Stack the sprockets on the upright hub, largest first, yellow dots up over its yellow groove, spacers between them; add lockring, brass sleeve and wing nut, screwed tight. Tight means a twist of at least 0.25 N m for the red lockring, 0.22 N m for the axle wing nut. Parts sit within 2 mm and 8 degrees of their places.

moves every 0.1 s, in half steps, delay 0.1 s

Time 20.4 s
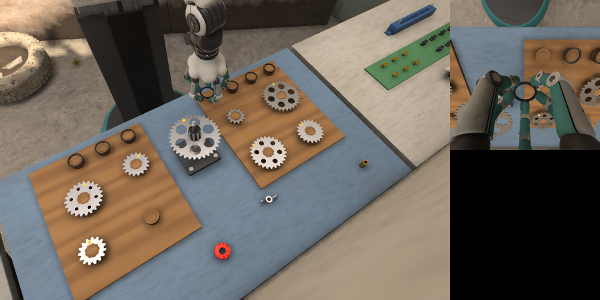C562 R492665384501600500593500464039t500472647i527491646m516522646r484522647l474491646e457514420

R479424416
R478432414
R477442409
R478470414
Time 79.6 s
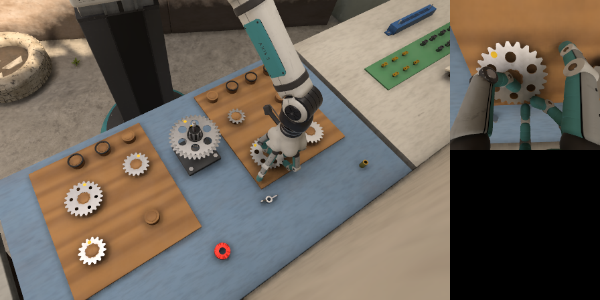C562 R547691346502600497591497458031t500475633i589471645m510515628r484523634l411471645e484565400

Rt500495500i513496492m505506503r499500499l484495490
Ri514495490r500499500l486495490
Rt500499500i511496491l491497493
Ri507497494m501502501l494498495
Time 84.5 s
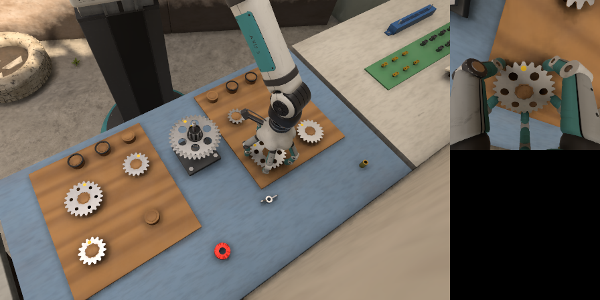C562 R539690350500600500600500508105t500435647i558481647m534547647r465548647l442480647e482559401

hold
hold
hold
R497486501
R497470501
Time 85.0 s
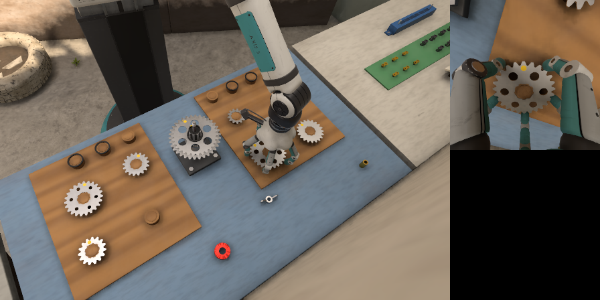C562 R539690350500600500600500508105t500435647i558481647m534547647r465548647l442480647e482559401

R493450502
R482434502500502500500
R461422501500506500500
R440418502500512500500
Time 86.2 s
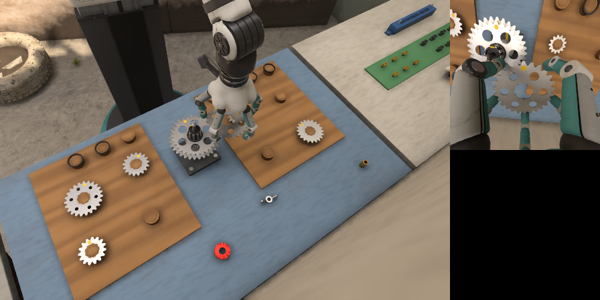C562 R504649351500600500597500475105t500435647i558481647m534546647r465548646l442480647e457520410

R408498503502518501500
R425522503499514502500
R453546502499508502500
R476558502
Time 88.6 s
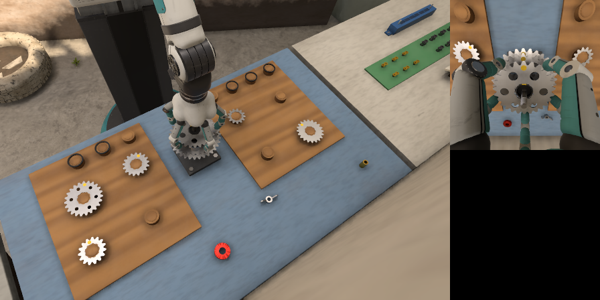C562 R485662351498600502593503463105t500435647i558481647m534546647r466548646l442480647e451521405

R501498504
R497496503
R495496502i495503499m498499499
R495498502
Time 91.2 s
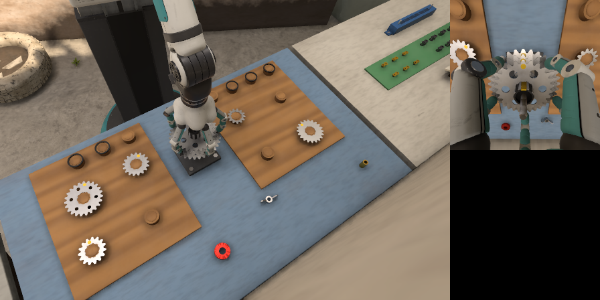C562 R485666351498600502593503464117t500432647i563480647m539553647r461553647l437480647e453523403

R497498501
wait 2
R497484501499500497500t500506500i497501500m498498500r502497500l503501500
R497468501495500496500t500509500i493502500m496495500r505494500l507502500
R499440504t500511500i490503500m494493500r506492500l510503500
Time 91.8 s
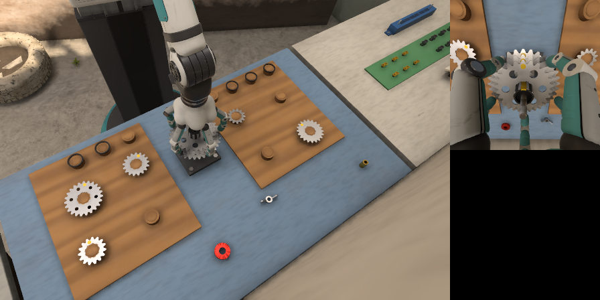C562 R485665351499600502593502464119t500433647i565479647m540555647r460555646l436479647e452523404

R501422509499500497500t500508500i489504500m494491500r507491500l511503500
R509422529i489504500m493491500r507491500l511503500
R518438551t500503500i489504500m493491500r507491500l511504500
R530466576t500505500i495502500m494492500r503496500l505502500
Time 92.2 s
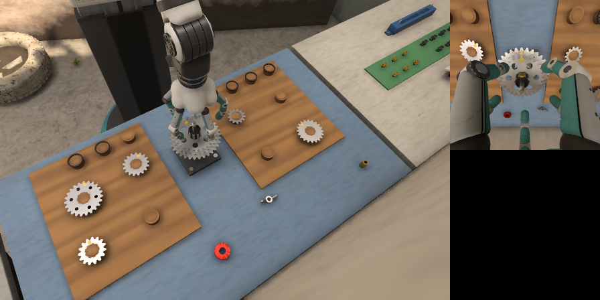C562 R486651353501600500593499464095t500444647i553483647m533545647r467545646l448483647e448514412

R537492594i495502500m497496500r503496500l505502500
R541518599t500505500i496501500m498497500r502497500
R540534597t500505500r502497500l503501500
R539548594t500509498i489503498m493489497r507491498l511504498
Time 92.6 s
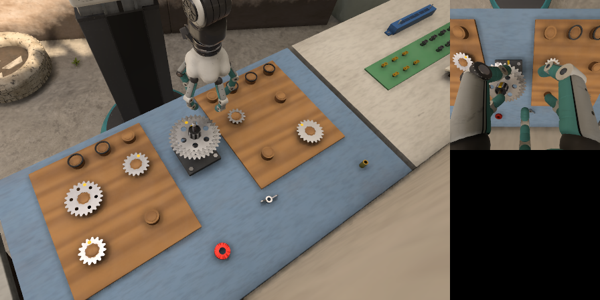C562 R494649372500600499593500464082t500450647i546485647m528539647r471539647l455485647e449509422

R536554589t500502500i499500500m500499500r501499500l501500500
R537560587t500501500
R537560587t500498501
R537560587m501502500
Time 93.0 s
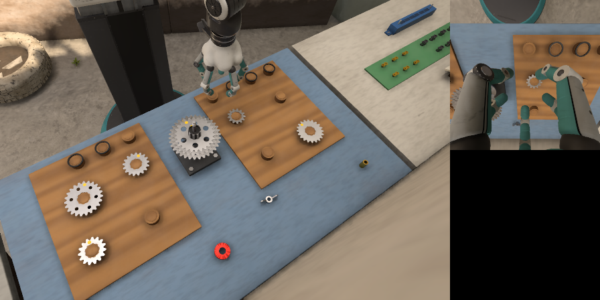C562 R503660391500600500593500464073t500455647i541486646m526535646r474536646l458486646e459512426

R536562585l499500500
R531564575
R525562562
R516550540
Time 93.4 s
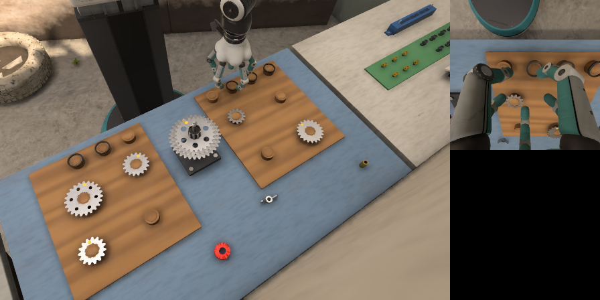C562 R511674408500600500593500464076t500454647i543486647m527537647r473537646l456486647e471519429

R507534517
R501514504
R497502501
R497498501
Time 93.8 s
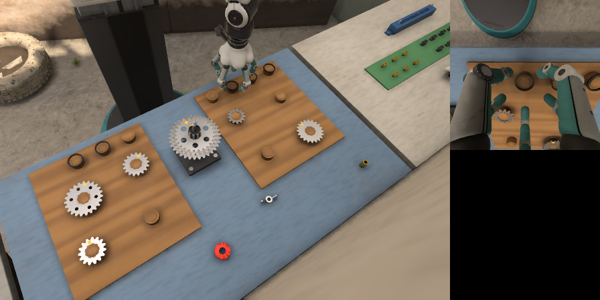C562 R513682414500600500593500464076t500454647i543486647m527537647r473537646l456486647e478525430

hold
hold
R497498501
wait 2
R496516501t500504500i497501500m498497500r502497500l503501500
R493534502t500508500i493502500m496494500r504494500l507502500
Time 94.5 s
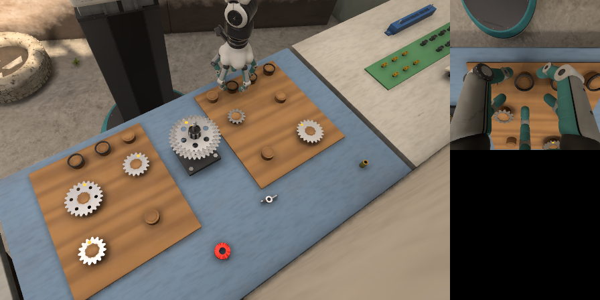C562 R513682414500600500593500464076t500454647i543486647m527537647r473537646l456486647e478525430

R495538502t500510500i490503500m494492500r506492500l510503500
R497528501t500511500i489504500m493491500r506491500l511504500
Rt500511500i489504500m493491500r507491500l511504500
R498502499t500506500i495502500m497496500r503496500l505502500
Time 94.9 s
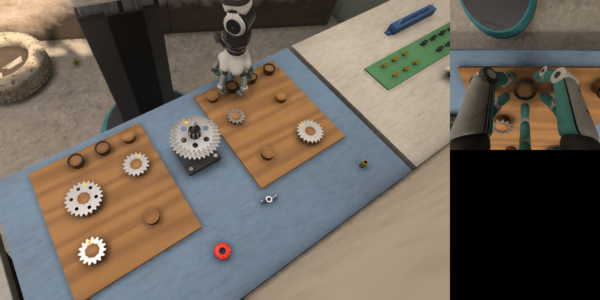C562 R512690414500600500593500464056t500464647i534489647m521529647r478530647l465489647e482530428

Rt500505500i495502500m497496500r503496500l505502500
Rt500503499i496501499m498497499r502497499l504501499
Rt500504498i495502498m497495498r503496498l506502498
Rt500501500i499500500m500499500r500499500l501500500
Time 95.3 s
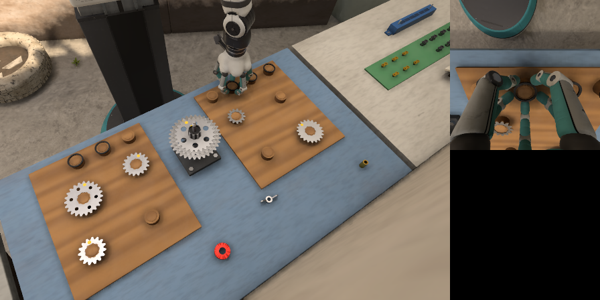C562 R513690414500600500593500464042t500472647i527491647m517524647r483524647l472491647e482531427

Rt500504499i496501499m497496499r503496499l504501499
Rm497497499
hold
Rt500503499r502497499l503501499
Rt500502499i497501499m499498499r502498499l502501499
Rt500501499i498501499r501499499l501500499
Rm499499499
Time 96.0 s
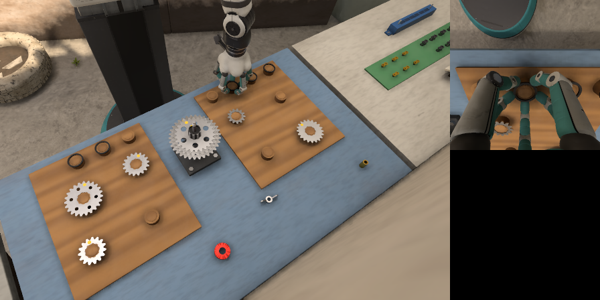C562 R513690414500600500593500464040t500473647i527492647m517523647r483523647l474492646e482531427

Ri498500499
R497496501t500503499i496501498m497497498r503497498l503501499
R497486501r503496498
R496474499l504502499
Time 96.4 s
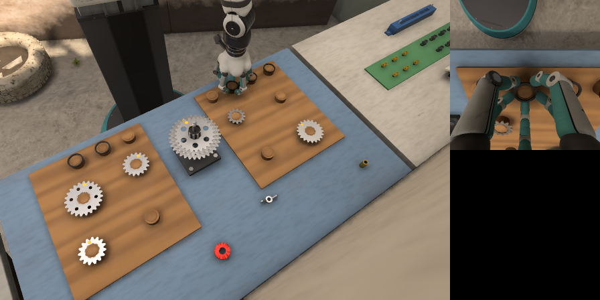C562 R512690414500600500593500464040t500473646i526492646m516523646r483523646l474491646e482531427

R492456487m498497499r503497499
R485444471
R473438450
R466438433
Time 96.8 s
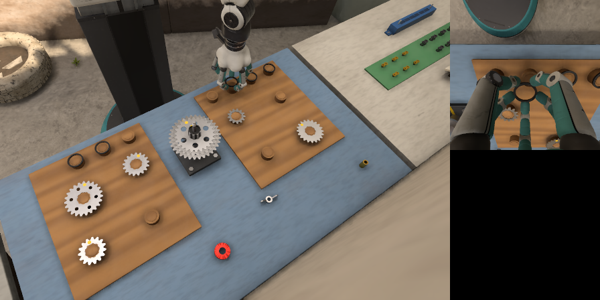C562 R510680409501600500593499464040t500473646i526492646m517523646r483524646l474492646e476524428

R464438422
R462440421499500502500
R462442421
R462442421
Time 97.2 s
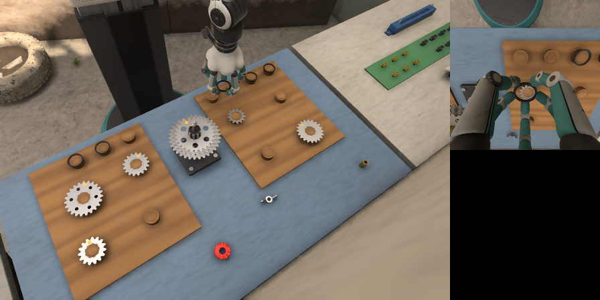C562 R503667393500600500593500464040t500473646i526492646m517523646r483524646l474492646e464517424

R462442421
R460442422
R460442420
R461444418
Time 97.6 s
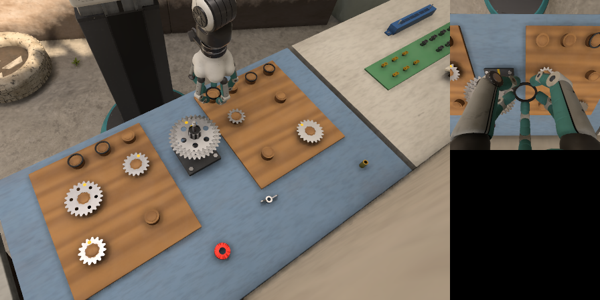C562 R495655376500600500593500464040t500473646i526492646m517523646r483524646l474492646e454512421

R459456418
R457468417
R462492427
R471518443
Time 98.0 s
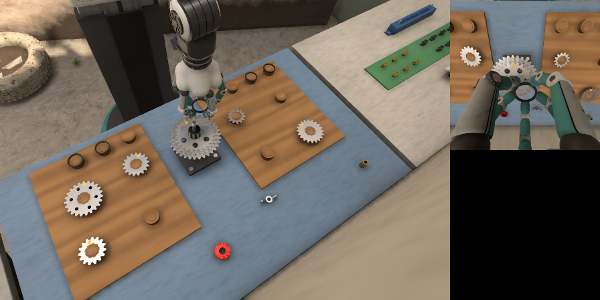C562 R487647358500600500593500464040t500473646i526492646m517523646r483524646l474492646e447511417

R482546468
R490560486
R494552498
R497532501
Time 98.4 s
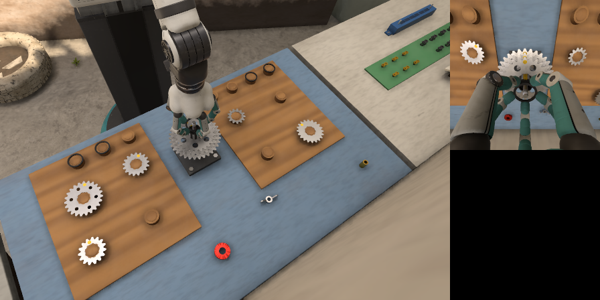C562 R484657351500600500593500464040t500473646i526492646m517523646r483524646l474492646e448517409

R497514503
hold
hold
hold
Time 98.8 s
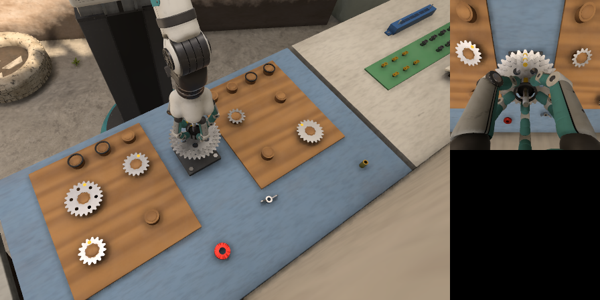C562 R484660351500600500593500464040t500473646i526492646m517523646r483524646l474492646e450519407

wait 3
R499500502499500497500
R499504502497500497500
R497506501
R497506501
R497506501
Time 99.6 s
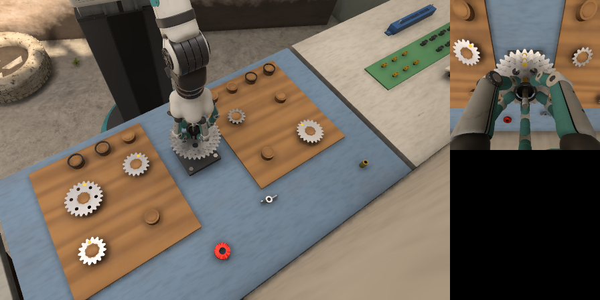C562 R484661351501600499593498464040t500473646i526492646m517523646r483524646l474492646e450519406

R499506502
R499508502
R497510501i497501499m497497499r503496498l504500498
R497510501
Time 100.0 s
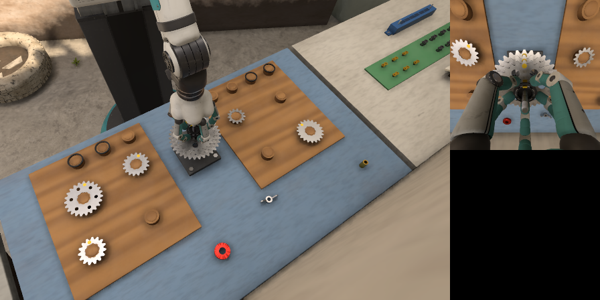C562 R484663351501600499593499464040t500473646i526492646m517523646r483524646l474492646e450520406

R497510501
hold
hold
R497498501
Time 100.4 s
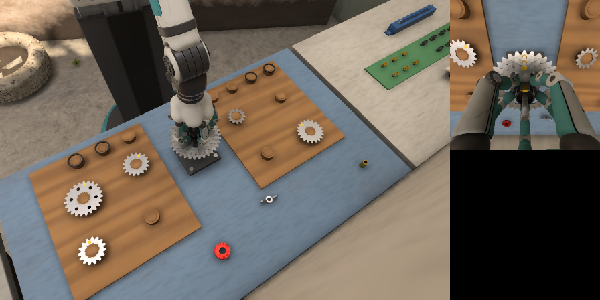C562 R484666351501600499593499464040t500473646i527492646m516523646r483523646l474491646e451521404

Rl503502499
Rt500502500i497501499m498498499r502497499l502502499
Rt500501500i499500500m499499500r501499500l501500500
R497498501500498500500t500499500i501500500m500501500r500501500l500499500
Rr500501500l500499500
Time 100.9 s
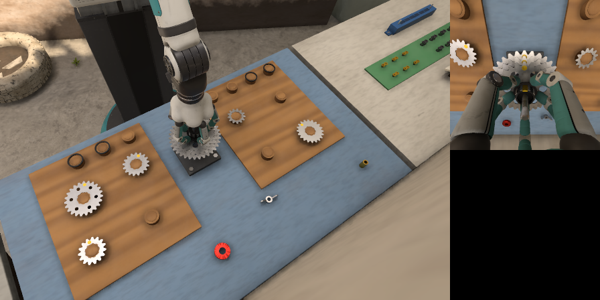C562 R484666351501600499593498464040t500473647i527491646m516523646r483523646l474492646e451521404

Ri501500500m501501500r499501500l499500500
Rt500499500i501499500m501501500l499500500
Rt500497500i503499500m502503500r498502500l497499500
Rt500493500i506498500m505507500r496505500l493498500
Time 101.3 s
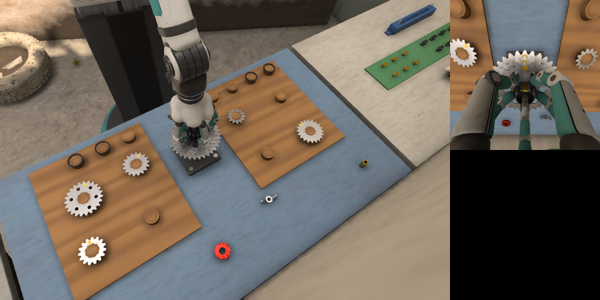C562 R484665351501600499594499465043t500471647i528491647m517524646r482525647l473491646e451521404

Rt500493500i506498500r496505500l493498500
Rt500495500m503504500r498504500
Rr499502500
Rt500499500
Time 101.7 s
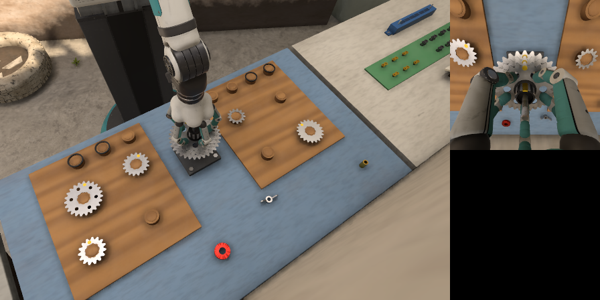C562 R484665351501600499594499465057t500464647i534489647m522530646r478530647l466489646e451521404

Rl499500500
R497496501t500498500i502499500m501501500r499501500l498500500
R497484501502500501500t500495500i505498500m503504500r497504500l495499500
R497468501t500492500i508497500m505506500r495506500l492498500
R496444499502500501500t500490500i510497500m506508500r494508500l490497500
R489424496t500489500i511497500m507509500r493509500l489496500
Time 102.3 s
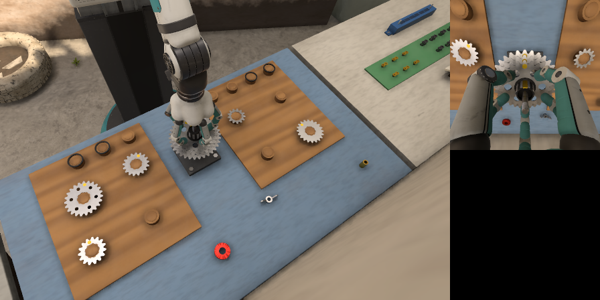C562 R484662351501600499594499465066t500459647i539487647m524533646r476533647l461488646e450520406

R469424487t500489500i511496500m507510500r493510500l489496500
R445442474t500489500i511496500m507510500r493510500l489496500
R422468462500504500500t500489500i511496500m507510500r493510500l489496500
R407492452500508500500t500489500i511496500m507510500r493510500l489496500
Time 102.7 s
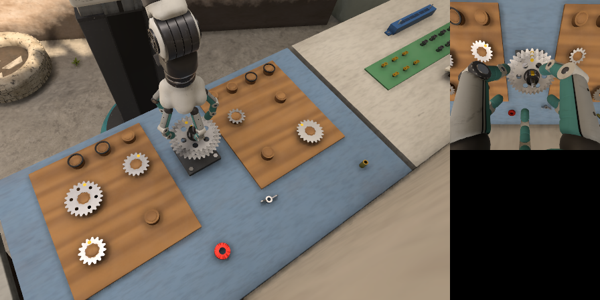C562 R478648348501600500594499465093t500445647i552483647m532544647r468544647l449483647e443513411

R399512449499512502500t500489500i512496500m507509500r493509500l488496500
R400526452499516502500t500489500i512497500m507509500r493509500l488496500
R403538455499518502500t500492500i508498500r495507500
R407546457500520500500
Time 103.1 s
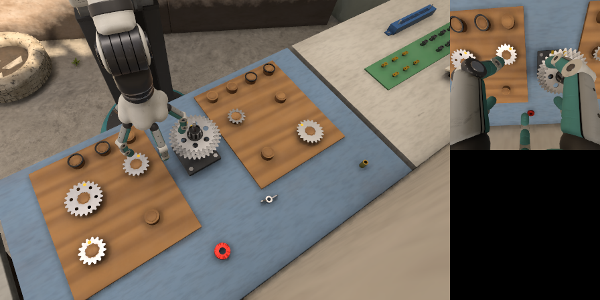C562 R459650337500600500590500457121t500431647i565479647m540556647r459555647l435479647e436515406

R408550455500522500500
R408552455499524502500
R409552457499522502500
R411550458497522501500
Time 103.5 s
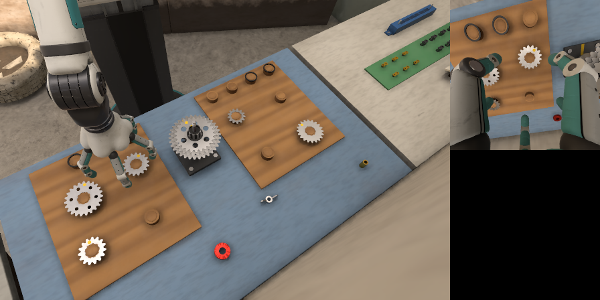C562 R439660327500600501582500443130t500427647i569478647m543559647r457559647l430477647e428522395

R409550457497520501500
R411552458498516499500
R422556462500512500500
R437556469499508502500
